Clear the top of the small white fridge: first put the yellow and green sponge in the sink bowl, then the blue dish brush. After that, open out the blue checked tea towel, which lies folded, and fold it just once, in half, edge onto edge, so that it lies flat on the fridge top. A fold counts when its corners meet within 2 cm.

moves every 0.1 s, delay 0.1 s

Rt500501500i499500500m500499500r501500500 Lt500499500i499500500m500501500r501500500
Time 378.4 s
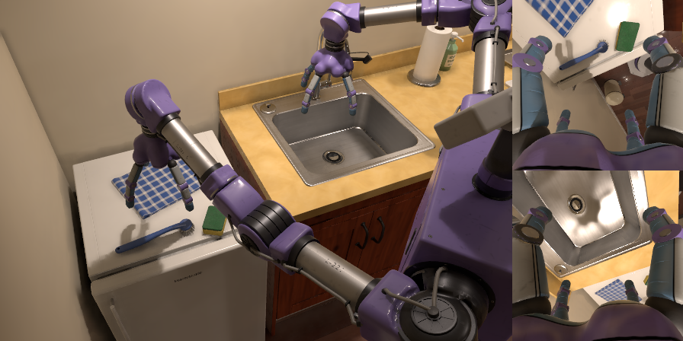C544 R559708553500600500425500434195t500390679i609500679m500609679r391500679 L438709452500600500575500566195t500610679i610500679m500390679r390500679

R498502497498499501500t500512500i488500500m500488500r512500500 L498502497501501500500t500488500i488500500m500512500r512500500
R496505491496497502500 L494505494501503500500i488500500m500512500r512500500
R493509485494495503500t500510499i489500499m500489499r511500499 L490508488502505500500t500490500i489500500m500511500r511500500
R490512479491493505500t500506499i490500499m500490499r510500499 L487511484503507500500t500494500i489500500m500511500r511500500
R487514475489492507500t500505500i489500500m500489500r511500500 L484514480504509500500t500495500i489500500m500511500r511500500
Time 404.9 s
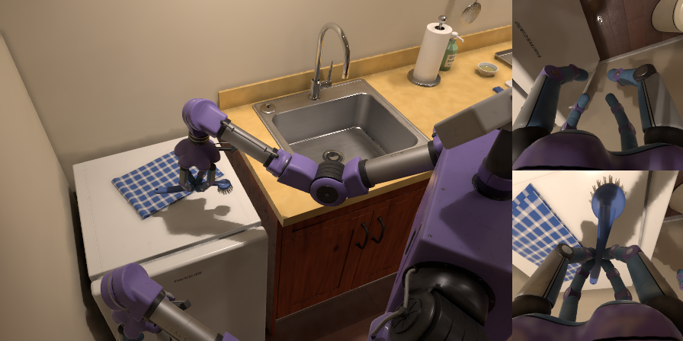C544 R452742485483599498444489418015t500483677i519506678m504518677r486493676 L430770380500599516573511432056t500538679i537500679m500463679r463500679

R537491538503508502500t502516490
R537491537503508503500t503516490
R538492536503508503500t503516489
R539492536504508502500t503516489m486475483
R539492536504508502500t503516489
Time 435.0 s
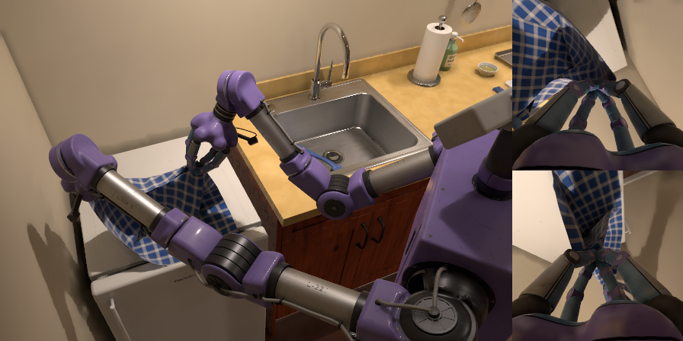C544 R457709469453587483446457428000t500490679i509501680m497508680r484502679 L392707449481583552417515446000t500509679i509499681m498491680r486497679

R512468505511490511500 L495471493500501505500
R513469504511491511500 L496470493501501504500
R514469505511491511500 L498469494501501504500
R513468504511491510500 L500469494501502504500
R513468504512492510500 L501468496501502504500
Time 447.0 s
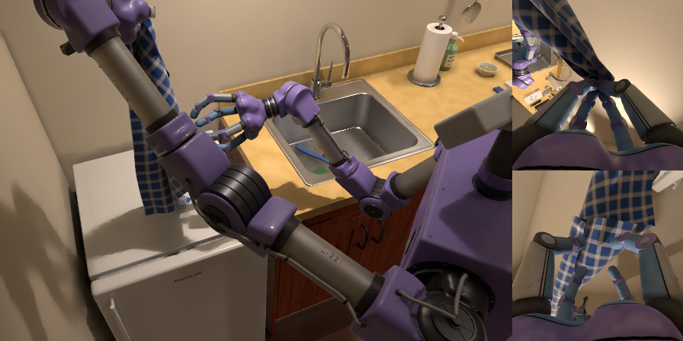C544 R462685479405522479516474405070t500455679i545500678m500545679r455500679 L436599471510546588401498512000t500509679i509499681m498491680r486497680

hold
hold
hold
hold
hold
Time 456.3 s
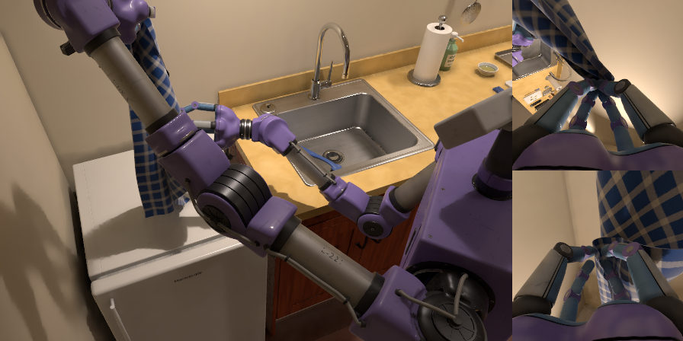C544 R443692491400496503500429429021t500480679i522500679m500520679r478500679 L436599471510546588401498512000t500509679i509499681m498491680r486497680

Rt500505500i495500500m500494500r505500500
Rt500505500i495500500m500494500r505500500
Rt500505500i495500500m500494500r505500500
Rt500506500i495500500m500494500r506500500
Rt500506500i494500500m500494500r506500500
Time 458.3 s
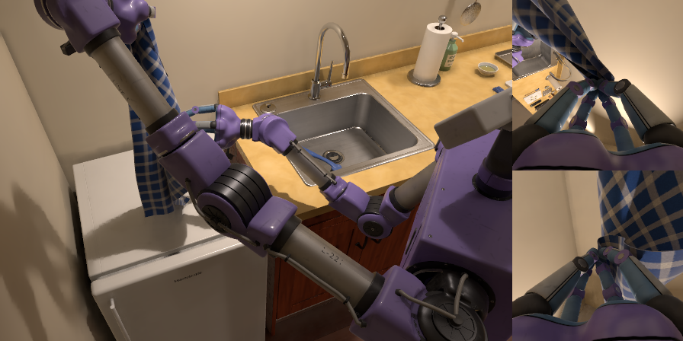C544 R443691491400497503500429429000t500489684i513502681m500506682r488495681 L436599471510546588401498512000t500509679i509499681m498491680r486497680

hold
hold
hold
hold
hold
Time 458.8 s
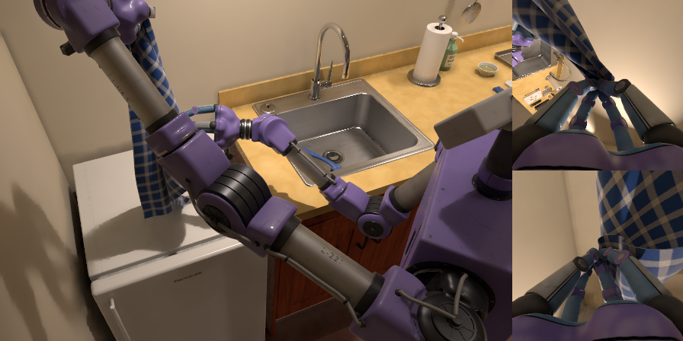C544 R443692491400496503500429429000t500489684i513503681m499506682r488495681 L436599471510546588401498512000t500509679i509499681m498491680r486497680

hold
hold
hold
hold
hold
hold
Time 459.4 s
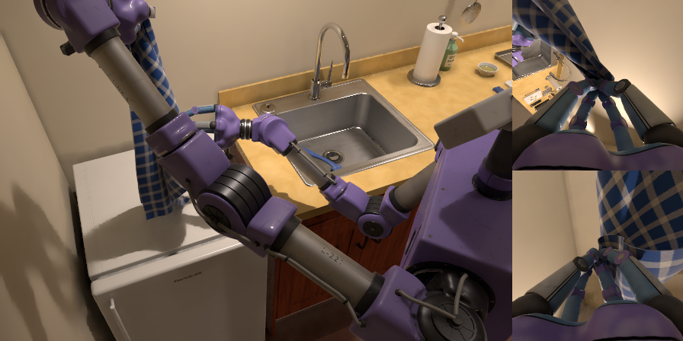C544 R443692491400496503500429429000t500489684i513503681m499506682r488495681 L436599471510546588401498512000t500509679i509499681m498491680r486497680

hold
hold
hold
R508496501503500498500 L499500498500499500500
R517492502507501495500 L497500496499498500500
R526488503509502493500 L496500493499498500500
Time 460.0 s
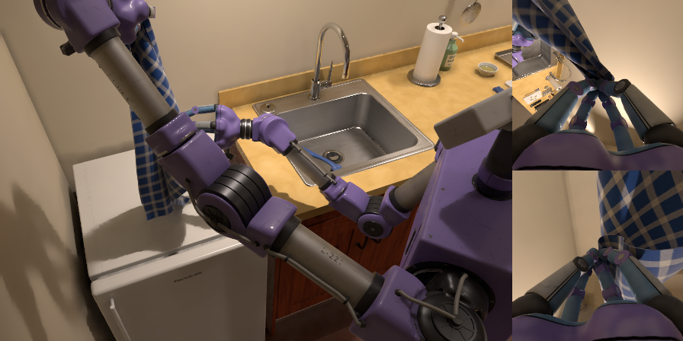C544 R444691492400497503499431428000t500489684i513503681m499506682r488495681 L436599470509546588401498511000t500509679i509499681m498491680r486497680

R531485504511502491500 L495500491499498501500
R533482503513503490500 L493501489499497501500
R533480501513503489500 L492500487499497501500
R532478497512502489500 L490501485498497501500m502532477
R530476496512501490500 L489501484498496501500
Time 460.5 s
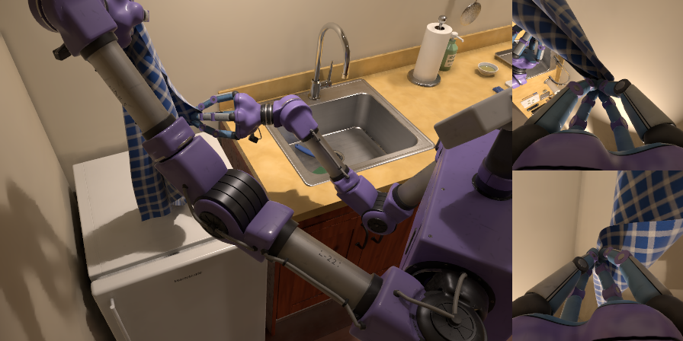C544 R460684493401512509486448416000t500489684i513503681m499506682r488495681 L432599465504548588400497506000t500509679i509499681m498491680r486497680

R528473495511500490500 L489501483499496501500
R526471493511500491500 L489501482499497501500
R523470491511499492500 L488501482498497501500
R521469490510498492500 L488501481498496501500
R520468489509497493500 L488501482499496501500
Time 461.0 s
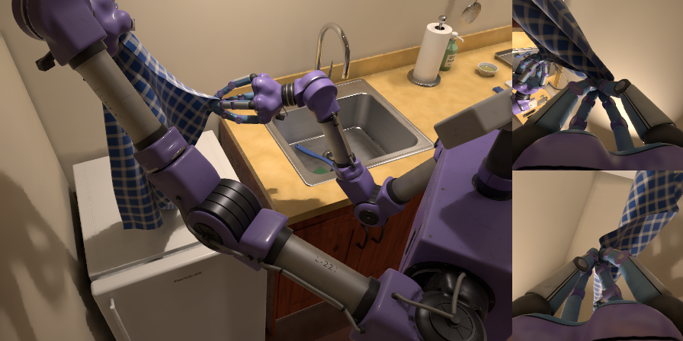C544 R476669489405527514478472407000t500489684i512503681m499506682r488495681 L425600455497551586400495499000t500509679i509499681m498491680r486497680

R518467488509497494500 L488502482499496501500
R516466487509497494500 L488501482498497501500
R514465486508496495500 L488501482498497501500
R512465486508496497500 L489501483498496501500
R511465487508497498500 L490501484499496501500
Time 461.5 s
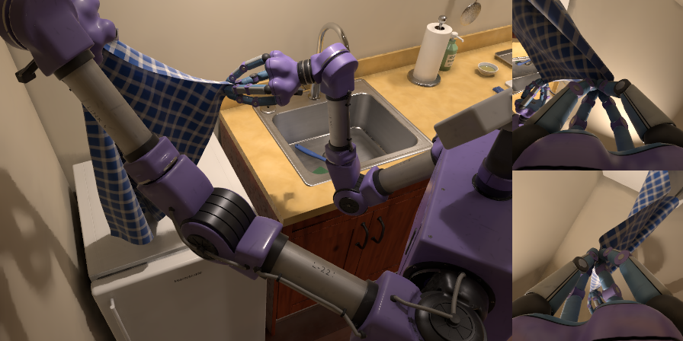C544 R485653484407534514481487403000t500489684i512503681m499506682r488495681 L419601446491552585400494493000t500509679i509499681m498491680r486497680

R509465486508497499500 L490501484499496500500
R508465486508497500500 L489501485499496500500
R507465486508497502500 L491501486498497501500
R506465485508497503500 L491501485498497501500
R506465486507498503500 L491501487499496501500
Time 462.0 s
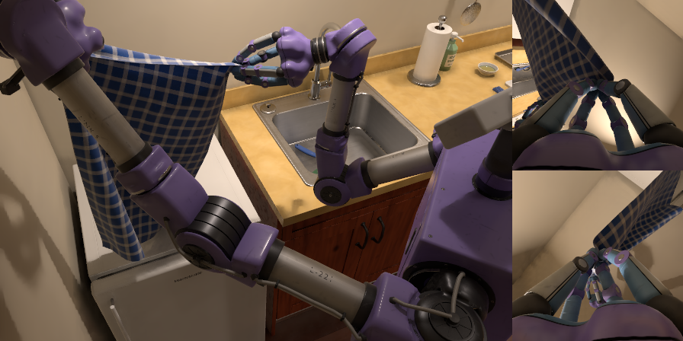C544 R490635476406532513486502401000t500489684i512503681m499506682r488494681 L414601438485554583401492487000t500509679i509499681m498491680r486497680

R506465486507498504500 L492501488499496501500
R504465487507497505500 L493501489499497501500
R503465487506497505500 L494500490499497501500
R503465488506498505500 L494500492499496500500
R502467489506498505500 L495500492499496500500
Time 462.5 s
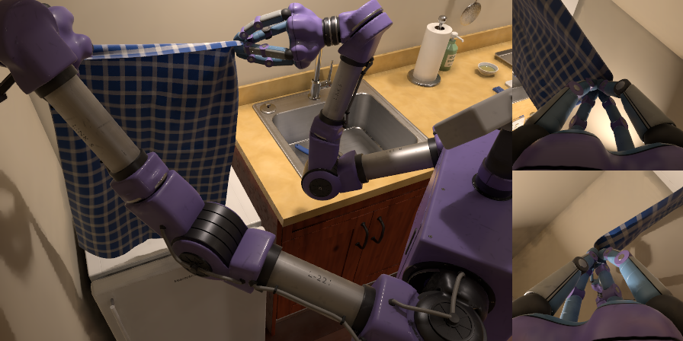C544 R492616469403523512491514401000t500489684i512503681m499506682r488495681 L409602431479556580402491481000t500509679i509499681m498491680r486497680

R501473491505498504500 L497500494
R501480494503499503500 L498500497499498501500
R501489497502499502500 L498500498
hold
hold
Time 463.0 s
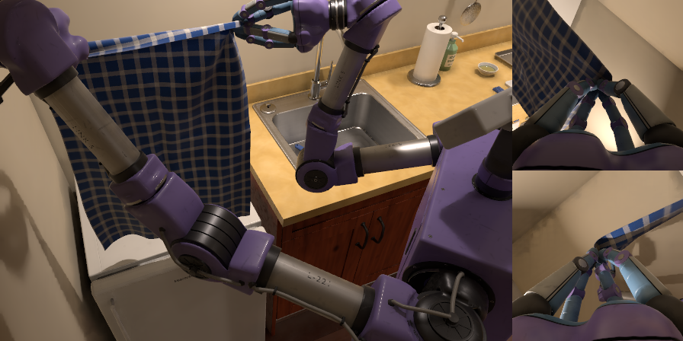C544 R492603465402517511493521403000t500489684i512503681m499506682r488495681 L408602429475556579403490477000t500509679i509499681m498491680r486497680

R501500500
hold
L500500500
hold
hold
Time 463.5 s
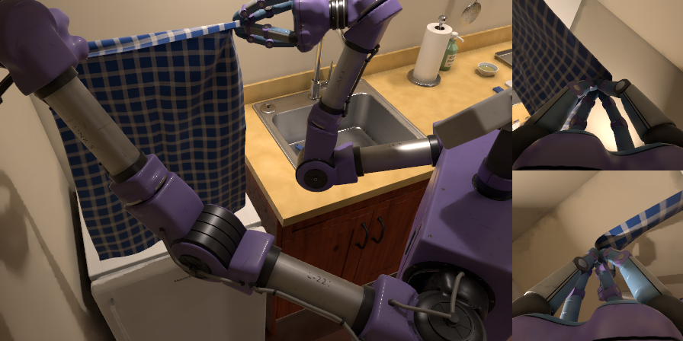C544 R493603465402517511493521403000t500489684i512503681m499506682r488495681 L407602429475557579403490477000t500509679i509499681m498491680r486497680

hold
hold
hold
hold
hold
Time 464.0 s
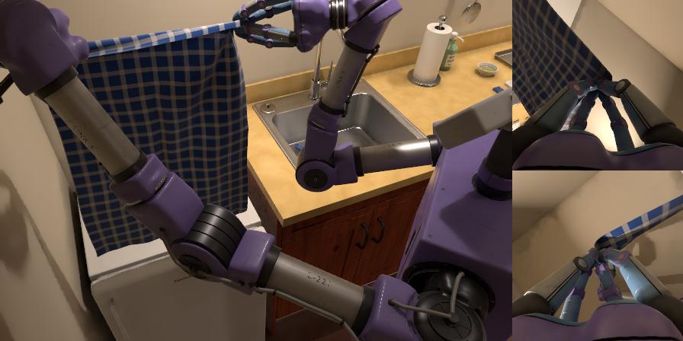C544 R493603465402517511493521403000t500489684i512503681m499506682r488495681 L407602429475557579403490477000t500509679i509499681m498491680r486497680

hold
hold
hold
hold
hold
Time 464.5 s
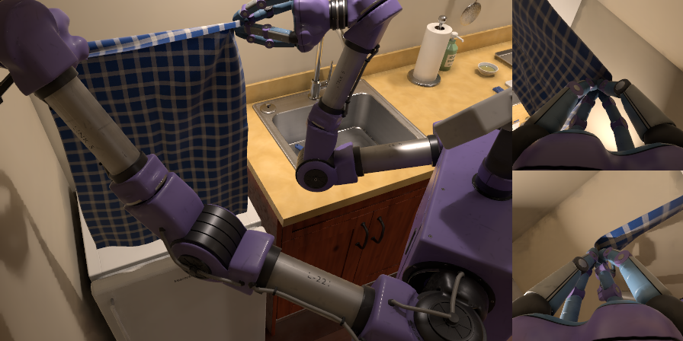C544 R493603465402517511493521403000t500489684i512503681m499506682r488495681 L407602429475557579403490477000t500509679i509499681m498491680r486497680

hold
hold
hold
hold
hold
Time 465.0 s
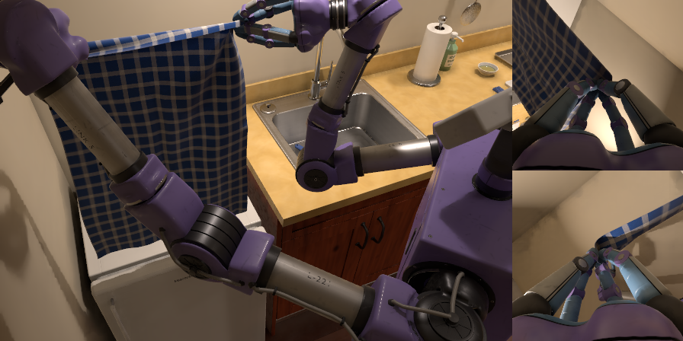C544 R493603465402517511493521403000t500489684i512503681m499506682r488495681 L407602429475557579403490477000t500509679i509499681m498491680r486497680

hold
hold
hold
hold
hold
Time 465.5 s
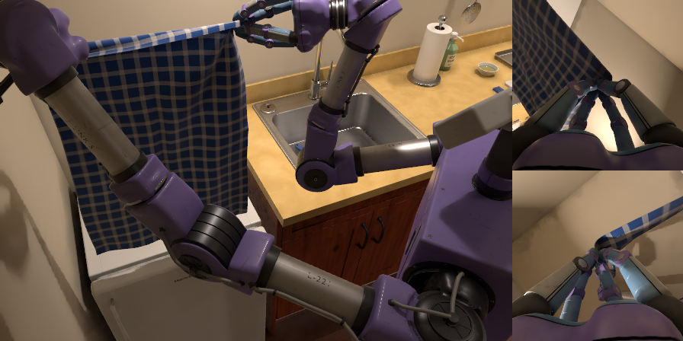C544 R493603465402517511493521403000t500489684i512503681m499506682r488495681 L407602429475557579403490477000t500509679i509499681m498491680r486497680

hold
hold
hold
R502503498500498501500 L501504498
R504506496500497501500 L503509495499501501500
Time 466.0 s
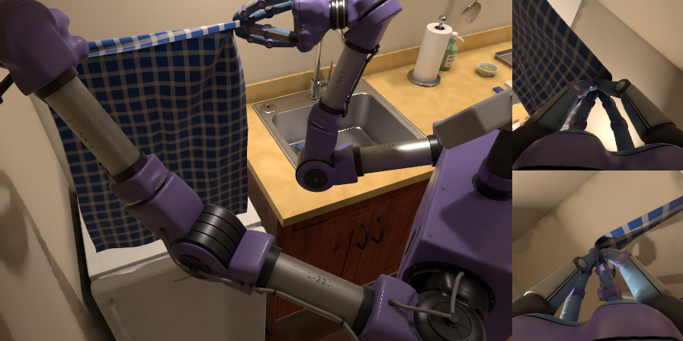C544 R493603465402517511493521403000t500489684i512503681m499506682r488495681 L407602429475557579403490477000t500509679i509499681m498491680r486497680

R505507495500496501500 L503512494
R504507494500495500500 L503513493
R503508494500495500500 L503514494500500501500
R503509494500495500500 L502515494499501501500
R502509495501495499500 L501516493
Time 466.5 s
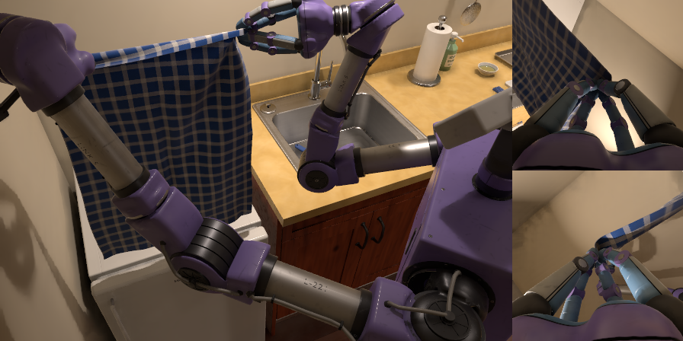C544 R494606462401516504499521402000t500489684i512503681m499506682r488495681 L409608426474556578403488477000t500509679i509499681m498491680r486497680

R502510497501495499500 L502515494
R501511496500494498500 L502516495500500501500
R501512497500494497500 L501516496
R501513499500495496500 L500516497499501501500
R501515500499496496500 L500516499
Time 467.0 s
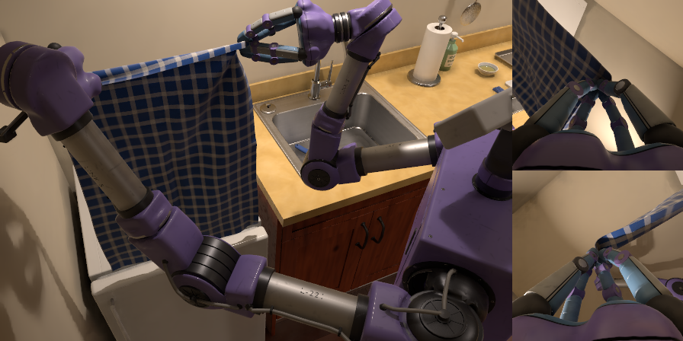C544 R495612459402518495509522403000t500489684i512503681m499506682r488495681 L410616423474557578403486478000t500509679i509499681m498491680r486497680

R499516503499498496500 L499516502
R497516506499500496500 L497516506
R496515509499503497500 L495516510
R495514512498505497500 L494515512
R494513514498507497500 L494514515500499500500
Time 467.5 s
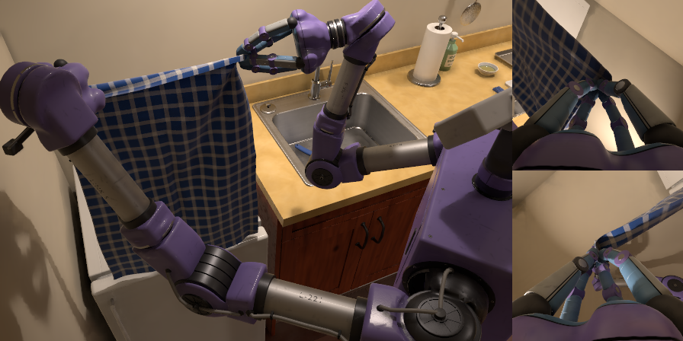C544 R494620461403525494511520403000t500489684i512503681m499506682r488495681 L409624425474557578403486479000t500509679i509499681m498491680r486497680

R493513517498509497500 L493514518
R493514518498510497500 L492514520
R493515518498511496500 L491515520501499500500
R493517518498511495500 L491517520
R493518518498511494500 L491519519500499500500
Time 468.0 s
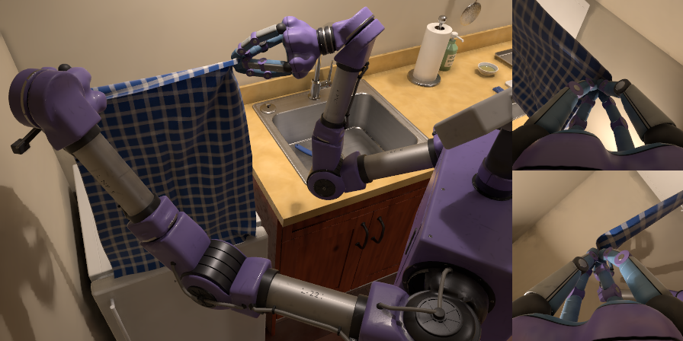C544 R490628471405530508497515401000t500489684i512503681m499506682r488495681 L406632435474557578403486478000t500509679i509499681m498491680r486497680

R493520519498510493500 L492521520500499499500
R492522518498508493500 L493524519
R492523517498507493500 L493525517
R493523516498507492500 L493525517500499500500
R494522514498506493500 L494524515500499499500
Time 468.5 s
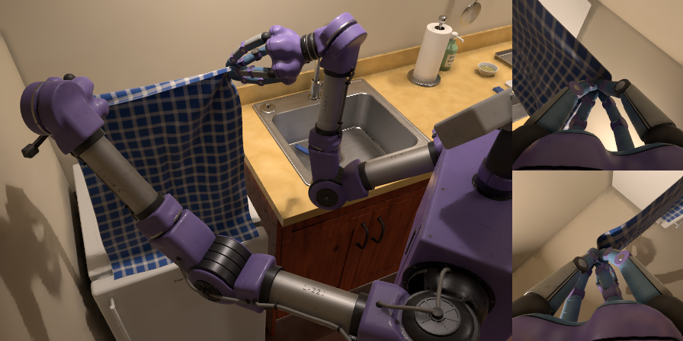C544 R486640481412542521483513402000t500489684i512503681m499506682r488495681 L401644445475558578403488478000t500509679i509499681m498491680r486497680

R494521512499505494500 L495523513
R496517510499504495500 L496518510
R497512507499503496500 L497513507
R499507504 L498507504
R500502501500501499500
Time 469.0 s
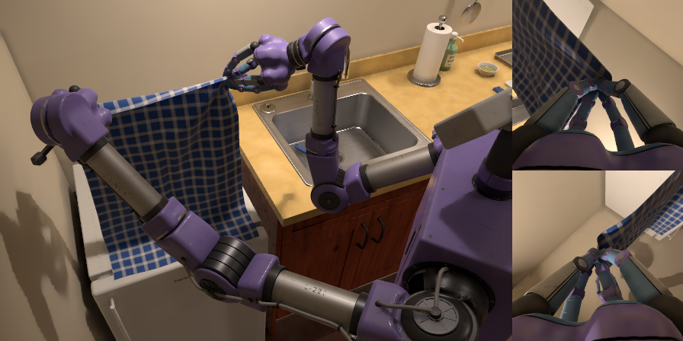C544 R484650487419552527476512404000t500489684i512503681m499506682r488495681 L399654451475558577403489477000t500509679i509499681m498491680r486497680

hold
hold
hold
R500500500
hold
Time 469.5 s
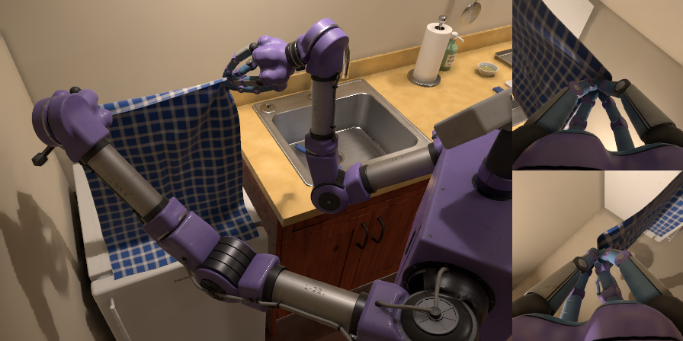C544 R484651487420553527475513404000t500489684i512503681m499506682r488495681 L398655452475558578403489477000t500509679i509499681m498491680r486497680

hold
hold
hold
hold
hold
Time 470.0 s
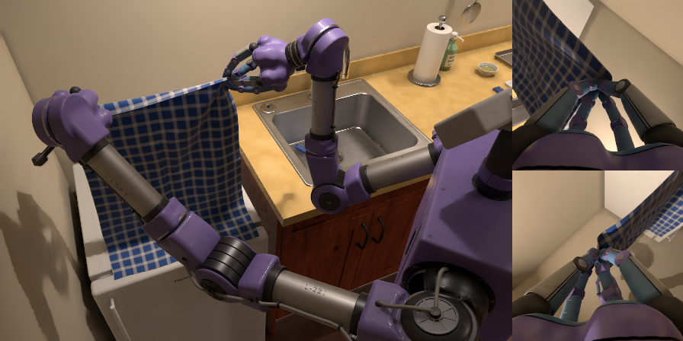C544 R484651487420553527475513404000t500489684i512503681m499506682r488495681 L398655452475558578403489477000t500509679i509499681m498491680r486497680

hold
hold
hold
hold
hold
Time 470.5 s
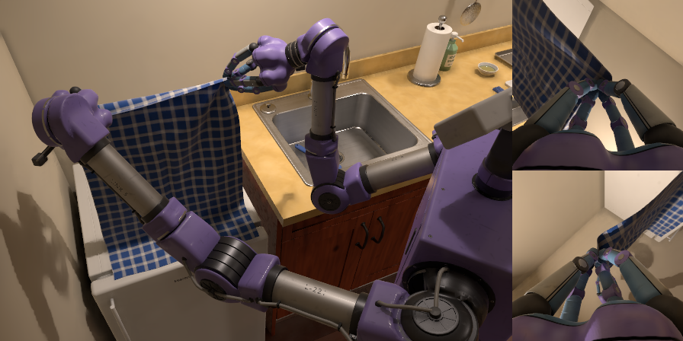C544 R484651487420553527475513404000t500489684i512503681m499506682r488495681 L398655452475558578403489477000t500509679i509499681m498491680r486497680

hold
hold
hold
hold
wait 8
R498505503500501498500 L498505504500499500500
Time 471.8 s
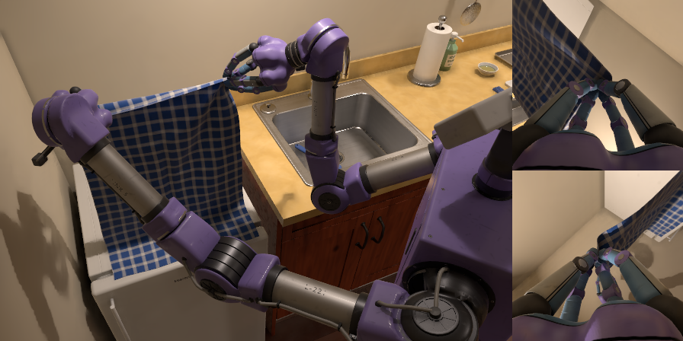C544 R484651487420553527475513404000t500489684i512503681m499506682r488495681 L398655452475558578403489477000t500509679i509499681m498491680r486497680

R495510507501502497500 L496511509
R493516512501503495500 L494518514500498501500
R492520515501504493500 L493521517501497502500
R491523517502505492500 L492524520502497502500
R490525517503505492500 L491526520502497503500
